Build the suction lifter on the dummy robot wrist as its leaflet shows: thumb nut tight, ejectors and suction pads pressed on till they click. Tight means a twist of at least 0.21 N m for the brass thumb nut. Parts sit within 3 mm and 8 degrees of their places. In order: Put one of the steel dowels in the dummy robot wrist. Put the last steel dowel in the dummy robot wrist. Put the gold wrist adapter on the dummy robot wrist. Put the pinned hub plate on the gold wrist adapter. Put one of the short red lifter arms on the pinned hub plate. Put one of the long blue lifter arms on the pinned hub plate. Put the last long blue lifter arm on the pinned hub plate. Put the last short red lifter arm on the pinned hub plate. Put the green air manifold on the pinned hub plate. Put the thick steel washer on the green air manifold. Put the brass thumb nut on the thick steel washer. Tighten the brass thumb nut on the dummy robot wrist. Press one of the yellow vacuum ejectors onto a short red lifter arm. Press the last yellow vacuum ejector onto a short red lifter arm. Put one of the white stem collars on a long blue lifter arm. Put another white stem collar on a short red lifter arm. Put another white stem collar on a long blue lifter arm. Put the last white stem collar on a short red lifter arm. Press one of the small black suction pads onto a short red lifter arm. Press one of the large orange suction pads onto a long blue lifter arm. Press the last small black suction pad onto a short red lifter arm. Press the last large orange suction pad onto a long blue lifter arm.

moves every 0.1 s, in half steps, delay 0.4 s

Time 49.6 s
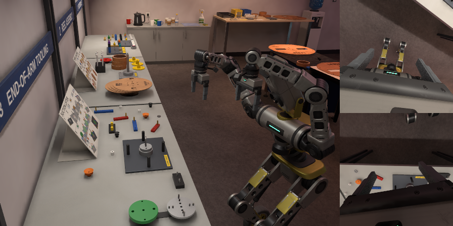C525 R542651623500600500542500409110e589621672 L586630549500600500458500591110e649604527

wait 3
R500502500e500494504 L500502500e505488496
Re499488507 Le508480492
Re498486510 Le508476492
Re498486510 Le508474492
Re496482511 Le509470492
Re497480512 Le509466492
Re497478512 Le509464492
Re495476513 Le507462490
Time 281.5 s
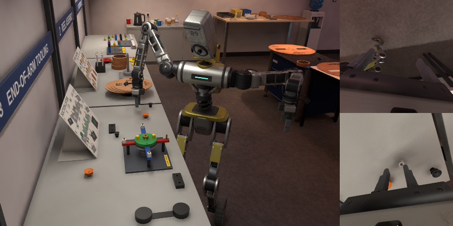C525 R452704703500600500516500599036e470582724 L649674582500600500479500402110e678629648

hold
R499516498e483514501
R500532500e472530510
R500540500
R500538500
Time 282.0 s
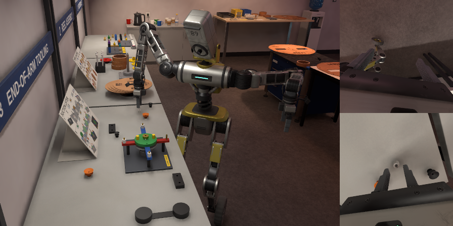C525 R453706706500600500516500599036e468583723 L649674582500600500479500402110e678629648

R500530500
R500520500
hold
hold
hold
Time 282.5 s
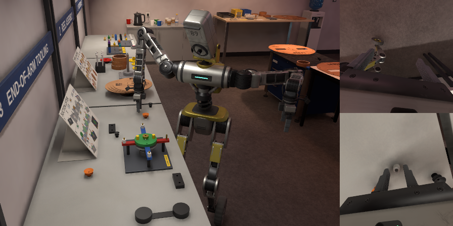C525 R453714706500600500517500599036e463591728 L649674582500600500479500402110e678629648

R500500500500500500464
hold
hold
hold
R498492496
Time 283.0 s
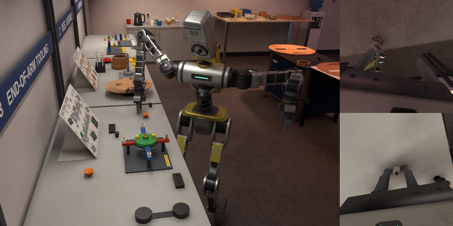C525 R453717706500600500516500599036e462594730 L649674582500600500479500402110e678629648

R496476491
R486464473500496500500
R472462442500494500500
R461468417500494500500
R456476406500492500500
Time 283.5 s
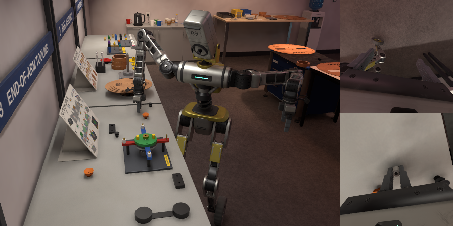C525 R453715705500600500517500599017e462594730 L649674582500600500479500402110e678629648

R454480405500492500500
R453484403500492500500
R452484401498492501500
R453484403498492501500
R458484400500492500500
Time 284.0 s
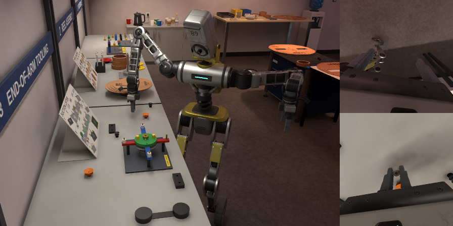C525 R444707686500600500510500599017e458589722 L649674582500600500479500402110e678629648

R466484397500490500500
R478482396498490501500
R491482395498490501500
R506480395498490501500
R525480397500490500500
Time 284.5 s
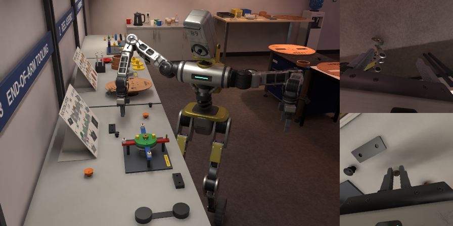C525 R431702656500600501502499600017e441604714 L649674582500600500479500402110e678629648

R541480404500490500500
R555480411500490500500
R567482418500490500500
R579482426501490502500
R587482434500492500500e509560400
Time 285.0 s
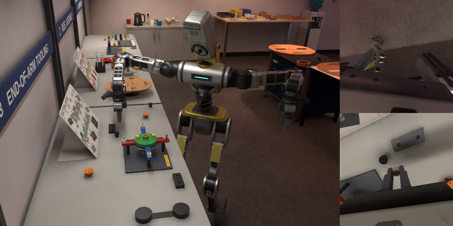C525 R433697631501600500493500600017e431625703 L649674582500600500479500402110e678629648

R592484440500492500500e508524405
R594484446500492500500e509502406
R596486449500492500500e512490407
R596486449499492498500e516480408
R596484449499494498500e524472404
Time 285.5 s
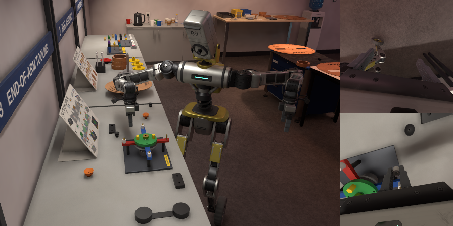C525 R453691610500600500485500599017e429654678 L649674582500600500479500402110e678629648

R594484450499494498500e529464407
R594486450499492498500e535456410
R587488455499492498500e541462419
R573492462500494500500e541480434
R554498470
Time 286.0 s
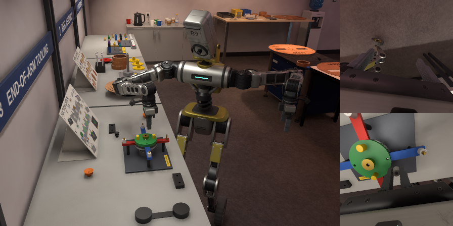C525 R479687595500600500478500598017e433651652 L649674582500600500479500402110e678629648

R535504480499498498500
R518508490
R507508497
R502506499
hold
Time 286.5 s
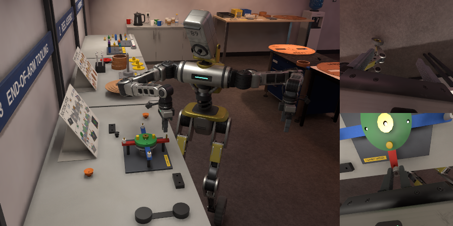C525 R499685584500600501473499596017e445644630 L649674582500600500479500402110e678629648

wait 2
R500502500
R498504501499500503500
R498506501
R500508500
R500510500
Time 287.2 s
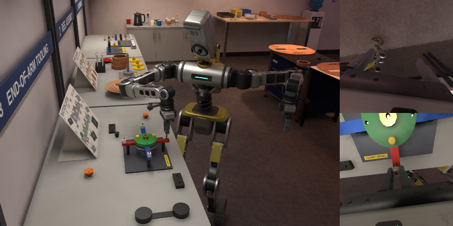C525 R500687584500600500472500596017e445644630 L649674582500600500479500402110e678629648

R500510500
R500510500
R500510500
R500512500
R500512500
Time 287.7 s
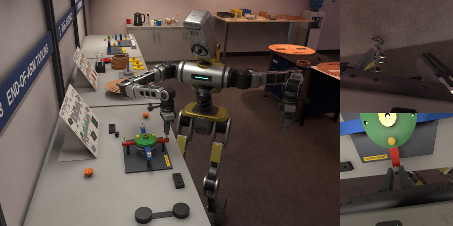C525 R499689584499600500472500596017e445645630 L649674582500600500479500402110e678629648

R500510500
R500510500
R500510500
R500510500
R500510500
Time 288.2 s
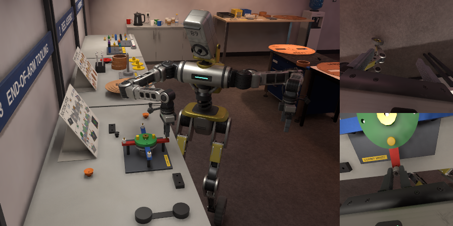C525 R500691584499600500472500596017e445647630 L649674582500600500479500402110e678629648

R500510500
R500510500
R500510500
R499508498
hold
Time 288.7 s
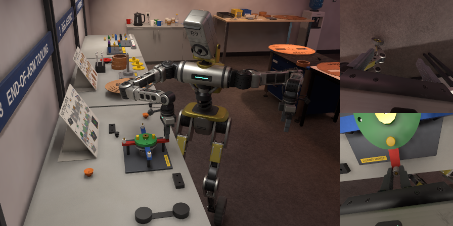C525 R500694584499600500472500596017e445648630 L649674582500600500479500402110e678629648

hold
R498502501500500500531
hold
R500502500
hold
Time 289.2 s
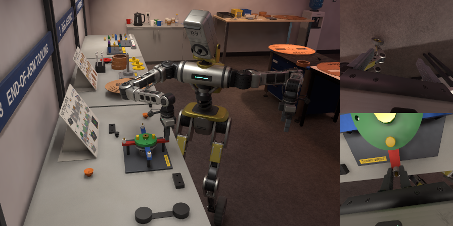C525 R500696584499600500472500596017e445649631 L649674582500600500479500402110e678629648

R500496500
R500482500
R496462502
R481442511
R458434523e468454527
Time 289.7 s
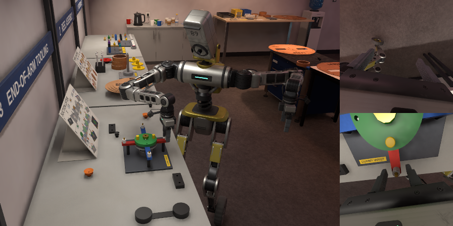C525 R500696584499600500472500596048e445649631 L649674582500600500479500402110e678629648

R431454537e449450557
R412484547
R406504550
R404514551
R405520552
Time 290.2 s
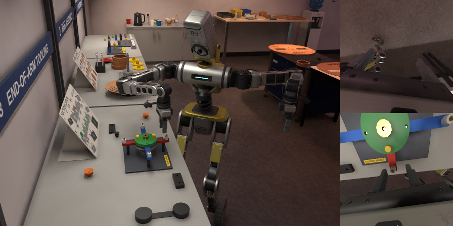C525 R493684587499600499472501596048e442642633 L649674582500600500479500402110e678629648

R407520552
R406520550
R406520550
R404520551
R404522551
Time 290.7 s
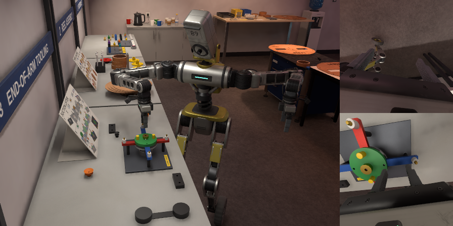C525 R465686603500600500472500596048e427639665 L649674582500600500479500402110e678629648

R408528549
R415536546
R433544536500502500500
R453548523
R475540513
